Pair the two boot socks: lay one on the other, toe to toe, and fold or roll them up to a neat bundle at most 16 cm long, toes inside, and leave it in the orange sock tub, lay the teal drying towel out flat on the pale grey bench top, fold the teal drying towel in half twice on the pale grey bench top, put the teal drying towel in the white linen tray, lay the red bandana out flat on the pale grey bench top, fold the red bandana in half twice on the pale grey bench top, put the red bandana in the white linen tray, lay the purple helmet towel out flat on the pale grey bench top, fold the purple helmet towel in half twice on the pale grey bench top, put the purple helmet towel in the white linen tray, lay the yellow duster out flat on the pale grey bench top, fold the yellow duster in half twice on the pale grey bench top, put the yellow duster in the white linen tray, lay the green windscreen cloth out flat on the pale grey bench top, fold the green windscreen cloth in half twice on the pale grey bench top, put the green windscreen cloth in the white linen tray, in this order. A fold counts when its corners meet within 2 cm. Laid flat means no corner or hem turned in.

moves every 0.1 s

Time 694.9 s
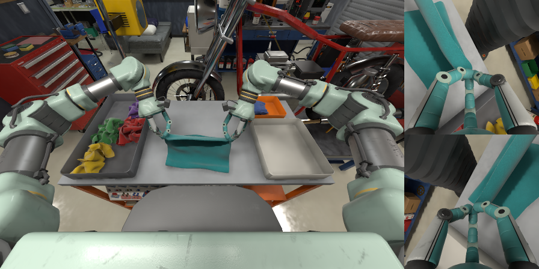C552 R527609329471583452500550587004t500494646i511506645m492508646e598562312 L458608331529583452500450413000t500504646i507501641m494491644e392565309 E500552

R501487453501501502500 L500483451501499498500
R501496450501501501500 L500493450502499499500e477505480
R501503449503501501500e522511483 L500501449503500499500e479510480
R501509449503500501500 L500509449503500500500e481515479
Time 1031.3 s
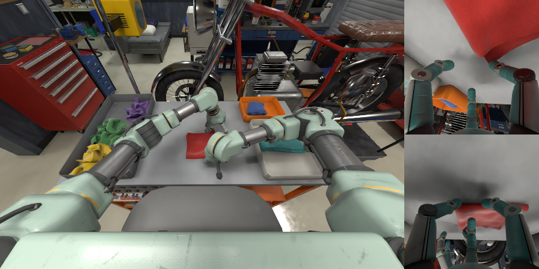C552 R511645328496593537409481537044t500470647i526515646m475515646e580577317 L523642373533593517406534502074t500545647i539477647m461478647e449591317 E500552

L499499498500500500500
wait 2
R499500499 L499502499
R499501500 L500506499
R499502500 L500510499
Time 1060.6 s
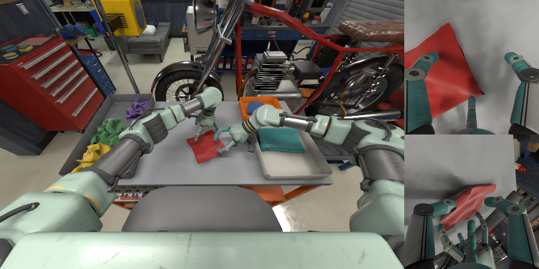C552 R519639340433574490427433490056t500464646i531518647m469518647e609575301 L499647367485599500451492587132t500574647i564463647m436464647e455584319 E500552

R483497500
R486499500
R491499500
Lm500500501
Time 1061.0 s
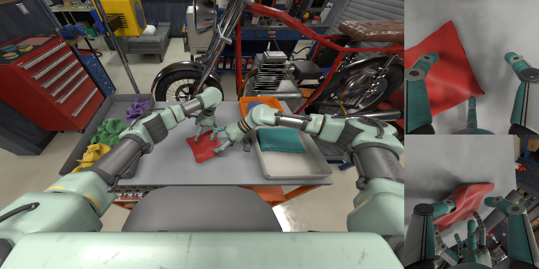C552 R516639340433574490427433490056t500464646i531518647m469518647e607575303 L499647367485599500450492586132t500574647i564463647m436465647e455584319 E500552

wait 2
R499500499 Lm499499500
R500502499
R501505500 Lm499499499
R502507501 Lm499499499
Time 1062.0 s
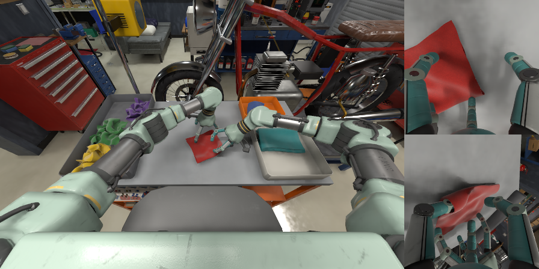C552 R516642342433574490427433490056t500464646i531518647m469518647e605577303 L499647367485599500450492586133t500574647i564463647m435463646e455584319 E500552

R499503506
R499501504 Lm500499500
R499500502
hold
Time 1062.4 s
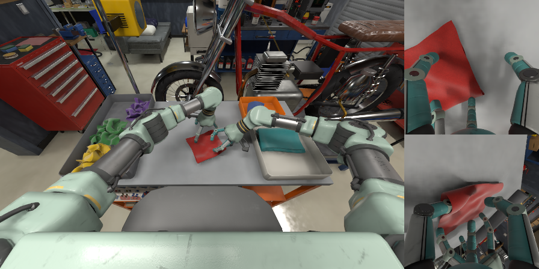C552 R516644344433574490427433490056t500464646i531518647m469518647e604578304 L499647367485599500450492586133t500574647i564463647m435463646e455584319 E500552

hold
hold
L498500498500500498500m501499501
L498501498500500496500
L497502498500500493500
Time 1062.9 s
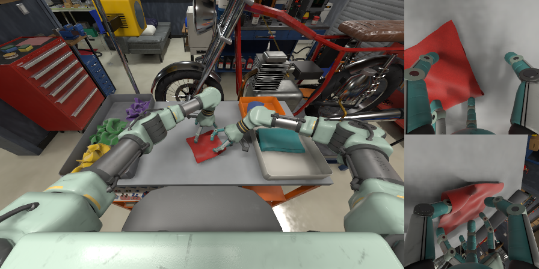C552 R516644344433574490427433490056t500464646i531518647m469518647e604578304 L499647367488599500450493586133t500574647i564463647m435462647e454585319 E500552

L497503498500500493500m501500500
L496503498500500492500
L497503498500500493500
Lm500501500
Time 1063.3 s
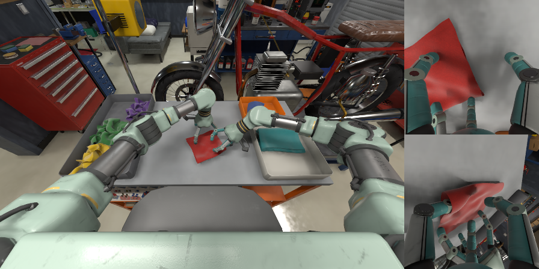C552 R516644344433574490427433490056t500464646i531518647m469518647e604578304 L499649367496600500450498586133t500574647i564463647m436462647e449587319 E500552

hold
hold
hold
R501498500
R502498501
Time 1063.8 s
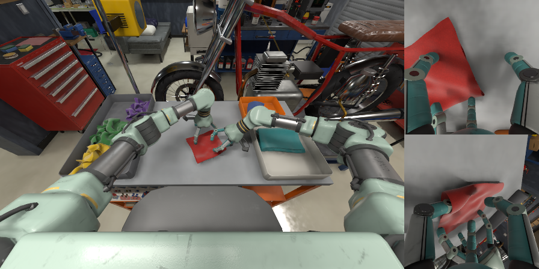C552 R516644344433574490427433490056t500464646i531518647m469518647e604578304 L499649367497600500450498586133t500574647i564463647m435463647e448588319 E500552

R505498502
R507498503
R509499504
R509498504
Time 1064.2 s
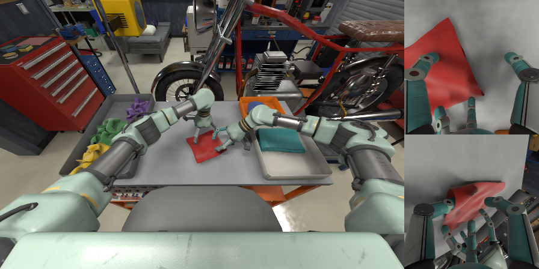C552 R519644345433574490427433490056t500464646i531518647m469518647e605578303 L499649367497600500450498586133t500574647i564463647m435463647e448588319 E500552

R509498504
R509498503
R509498503
R509498503
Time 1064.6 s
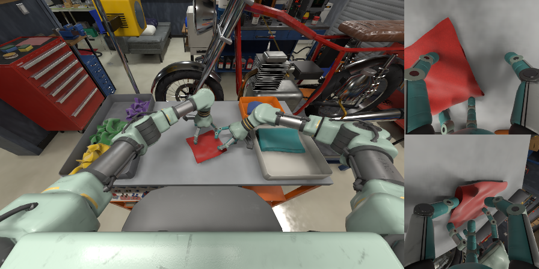C552 R522643347433574490427433490056t500464646i531518647m469518647e606578302 L499649367497600500450498586133t500574647i564463647m435463647e448588319 E500552

R509498503
R509499503
R509499503
R509499504
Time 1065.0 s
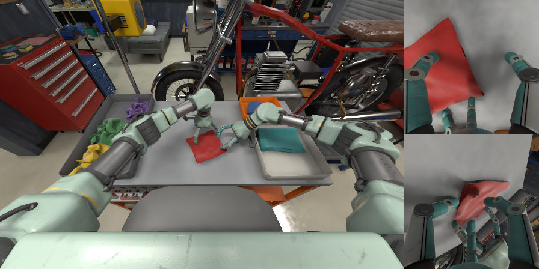C552 R525643348433574490427433490056t500464646i531518647m469518647e607578302 L499649367497600500450498586133t500574647i564463647m435463647e448588319 E500552

R509498503
R509497502
R509496502e501496501
R509496502
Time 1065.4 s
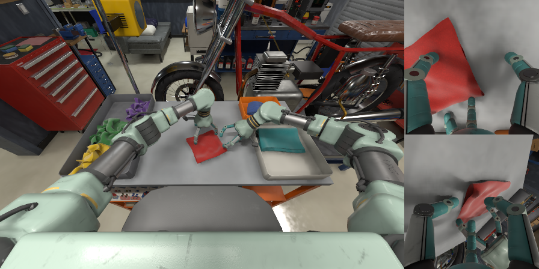C552 R528643349433574490427433490056t500464646i531518647m469518647e608578301 L499649367497600500450498586133t500574647i564463647m435463647e448588319 E500552

R507496501
R505496500
hold
hold
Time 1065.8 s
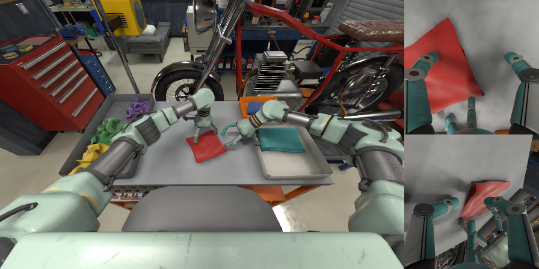C552 R531642350433574490427433490056t500464646i531518647m469518647e609576301 L499649367497600500450498586133t500574647i564463647m435463647e448587319 E500552

hold
R499498499
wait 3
R502494497 L499497499
R506490495 L499494498
R511484493 L499489499500501499500
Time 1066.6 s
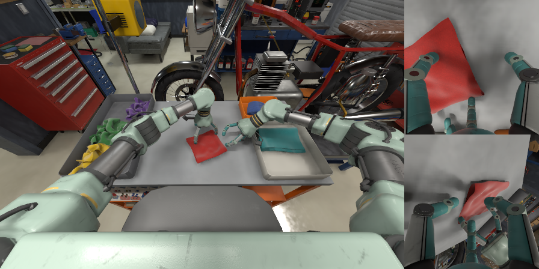C552 R532640349433574490427433490056t500464646i531518647m469518647e610576300 L499648367497600500450498586133t500574647i564463647m435463647e448587319 E500552

R515480492 L499484497
R516478491 L499481492500503499500
R515479492 L499479485500505498500
R512483493 L499480479500506498500
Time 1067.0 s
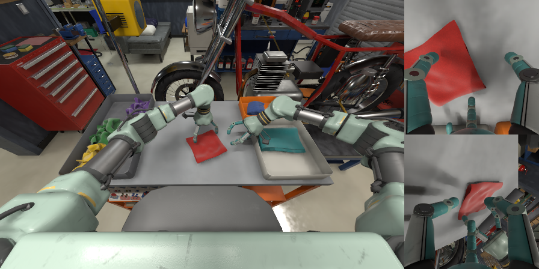C552 R537634347433574490427433490056t500464646i531518647m469518647e614572297 L499643365498600500453499588133t500574647i564463647m435463647e445586320 E500552

R509487494 L498482476500505498500
R506491496 L499486477500504499500
L499490481500503499500
L499494488
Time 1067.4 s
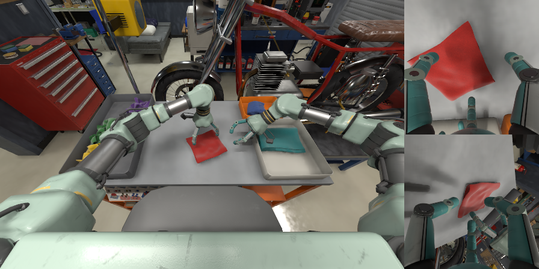C552 R539632346433574490427433490056t500464646i531518647m469518647e617570295 L499639358500600501457499590133t500574647i564463647m435463647e439585320 E500552

R500498499
L499498497
hold
hold
L500498497500504500500t500496500i497501500m503502500
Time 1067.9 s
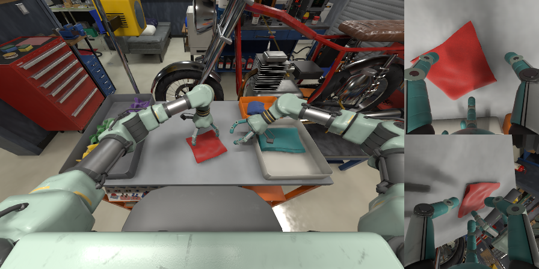C552 R540632346433574490427433490056t500464646i531518647m469518647e617570295 L499638357500600501457500590133t500574647i564463647m435463647e438585320 E500552

L501498495500509500500t500488500i490505500m510506500
L502498492500515500500m510506500
L502498491500520500500t500500501i499501500m502501500
L503498490500523500500t500496501i492505501m508504501
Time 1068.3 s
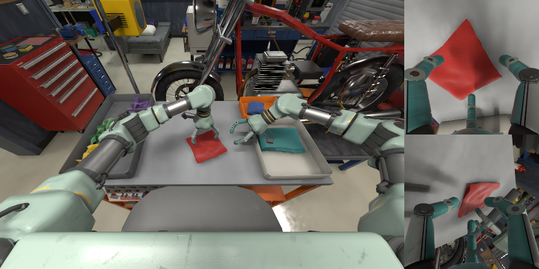C552 R540632346433574490427433490056t500464646i531518647m469518647e617570295 L500638356500600501473500596116t500566648i557467647m443467647e438585320 E500552

L503499490500524500500t500502500i498502500m502501500
L503500490500524500500t500499499
L503500490500524500500t500498499
L502500491500525500500t500494500i493503500m507504500
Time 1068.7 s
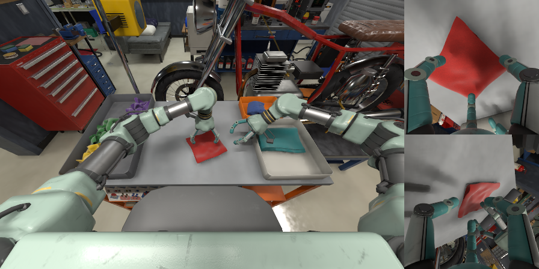C552 R540632346433574490427433490056t500464646i531518647m469518647e617570295 L501638353500600500500500600109t500564647i553470647m447469647e439587319 E500552

L502500491500525500500t500497500i500499500m500500499
L502500491500525499500t500495500i493504500m507504500
L502501491500524499500t500501499i504498499m496498499
L501503492500524500500m497498500
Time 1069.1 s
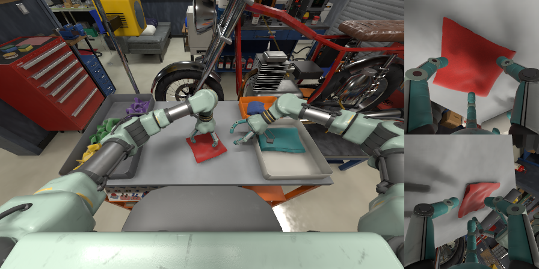C552 R540632346433574490427433490056t500464646i531518647m469518647e617570295 L502639350501600500528500596101t500560647i550471647m450471647e439589318 E500552

L501505493500524500500e506512494
L501509494500524500500t500501500
L501512494500523500500
L500513495500520500500
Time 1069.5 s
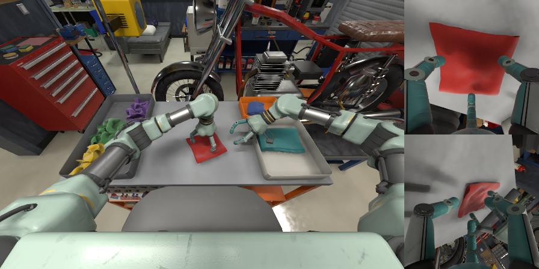C552 R540632346433574490427433490056t500464646i531518647m469518647e617570295 L502643348500600500552500585108t500562646i554469646m447469647e440593316 E500552

L500511496500515500500
L500506497500509500500
hold
hold
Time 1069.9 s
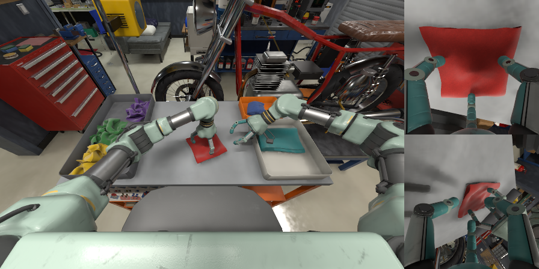C552 R540632346433574490427433490056t500464646i531518647m469518647e617570295 L503645348500600500561500579108t500562646i554469646m447469647e440596315 E500552

hold
L499503499
L499508499
L499511499
L499512499
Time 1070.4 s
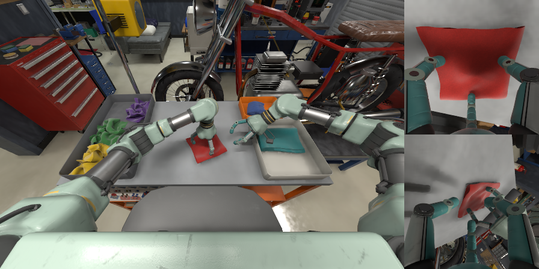C552 R540632346433574490427433490056t500464646i531518647m469518647e617570295 L503648348500600499561500579108t500562646i554469646m447469647e441597314 E500552

hold
L499504498
hold
Lm499500500
Li499500501
hold
R499499498
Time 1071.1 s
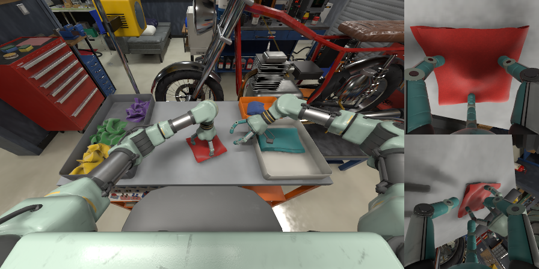C552 R540632346433574490427433490056t500464646i531518647m469518647e617570295 L503650348500600500561500579108t500562646i554469646m447469647e441598314 E500552

R500499496 L498501499500496499500i499501501
R501499492500501500500 L498501499500491499500
R502500489500502501500 L498501499500484499500
R503501486500503501500 L497501498500480499500m499501500
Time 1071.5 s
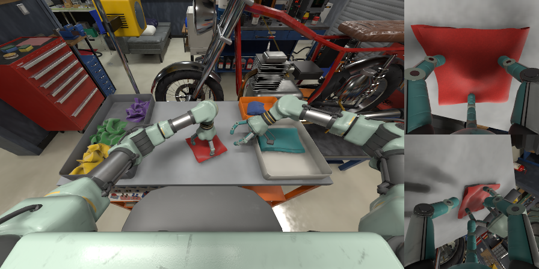C552 R540632345433574491427433490056t500464646i531518647m469518647e618570294 L503649348500600500555500583108t500562646i555470647m446469647e441598314 E500552

R504502483500503502500 L497501497500477499500
R504502482500504502500 L497501497500476499500i498499500
R504502482500504502500 L497501496500475499500i497499500
R504501483 L497501496500475499500e498503498
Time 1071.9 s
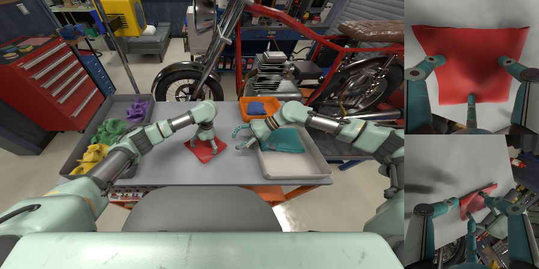C552 R541633340431572493428431493056t500464646i531518647m469518647e622571289 L502650348500600500532500595108t500562646i554470647m446469646e440597315 E500552

R504502483500503501500 L496500496500475499500i498498500
R504502483500503501500 L496500496500475499500
R505502483500504502500 L496500496500475499500
R505501483500504502500 L497500495501475500500i499499501
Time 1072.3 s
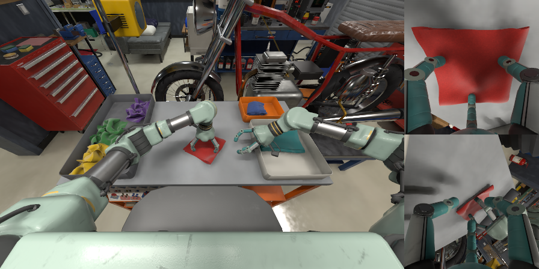C552 R543634334430571496429430496056t500464646i531518647m469518647e625571284 L502650347500600500505500600108t500562646i553469646m446469646e439597314 E500552

R505502483 L497500495501475500500i499499501
R504501483500503501500 L497500494501475500500m501500500
R504502483500503501500 L496500494500475499500
R504502483500504502500 L496500494500475499500
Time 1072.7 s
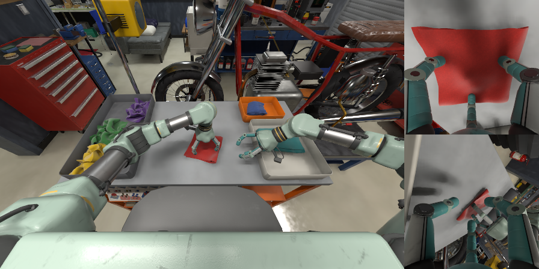C552 R545635329429570499430429499056t500464646i531518647m469518647e629571278 L501649346500600500478500598108t500562646i553469647m446469646e437596315 E500552

R504502483500504502500 L496500493500475499500
R505502483t500499500 L496500493500476500500
R506503483500503501500 L497500492501476500500e496503499
R506502483500503501500e507496487 L497500492501475500500e496503498
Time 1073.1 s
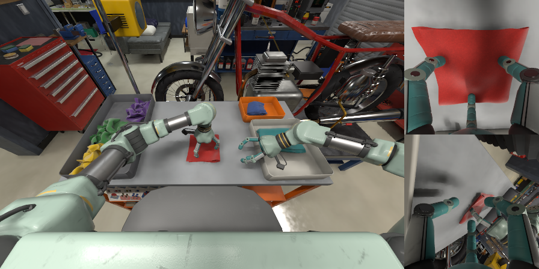C552 R547636324427569501431427501056t500465646i531518647m469518647e632571273 L500649345500600500453500588108t500562646i553469647m446469646e436595315 E500552

R505502482500504502500 L497500491501475499500i500499500
R505501482500504502500 L497500490500475499500
R505501482500504502500t500499501 L496501490500476500500
R504502483 L496501490500476500500
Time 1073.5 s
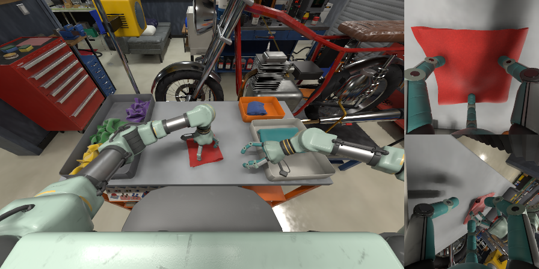C552 R548637319426567504433426504056t500464646i531518647m469518647e634570267 L500649342500600500431500572108t500562646i553469647m446469646e434595315 E500552

R502501484500503502500 L496500490501475500500
R499501485500503502500 L497500489501475500500
R496501487500504503500 L497500488501475500500
R494502487500504503500 L497501488500475500500i499500500
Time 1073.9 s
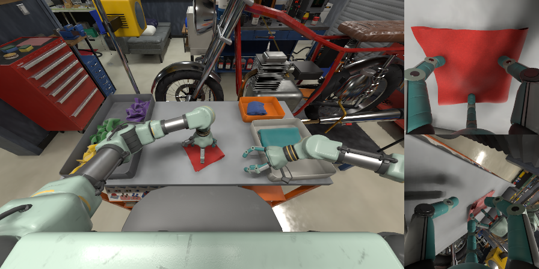C552 R549638315425566507435425507056t500463647i531518647m469518647e636570263 L499649340500600500414500551108t500562646i553469647m446469646e432594316 E500552

R493502488501504503500t500500499 L497501487500475500500i499500500
R492502488501503502500 L496501487500475500500i500500499
R492502488501503502500 L496501486501476500500i501499500e495502498
R492502488500503502500 L496501486501476500500i501499500
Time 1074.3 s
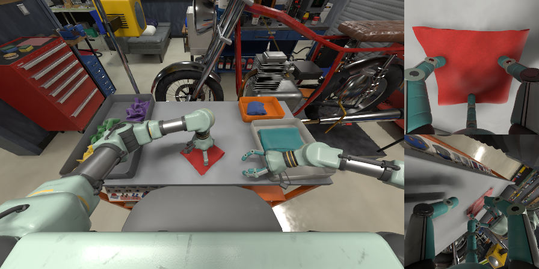C552 R547639312424564510437423508056t500464646i531518647m469518647e636570261 L498650336500600500404500530107t500562646i553469646m446469646e430593316 E500552

R492503487500504503500 L496501485500476500500
R492503487501504503500 L496501485500475500500
R492503487501503503500 L496501484500475501500i501499501
R493502488501503502500 L496501483500475501500
